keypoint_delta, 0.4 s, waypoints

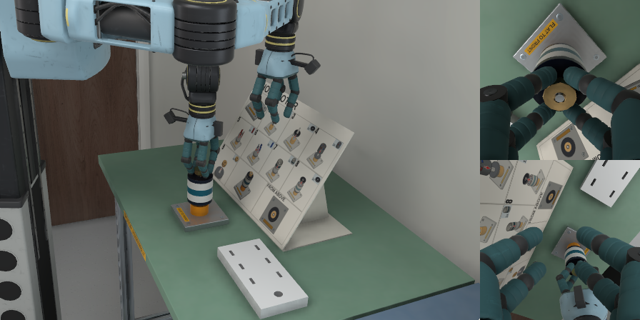R 92 377 1055, 0 100 0, -60 0 -80, 28, tips 19 -22 131, 19 22 131, -19 22 131, -19 -21 131. L -63 546 1117, 0 100 0, 36 0 93, 5, tips 19 11 130, 19 -10 131, -19 -12 131, -19 11 131. Base. Camera 677, 2 42 91, 100 -5 0

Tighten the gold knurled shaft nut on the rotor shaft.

R500500500503500503497500496t500499500i500501500m500500500r500500500 L500500499507499491494499512t500494497i500513494m500512494r500487494
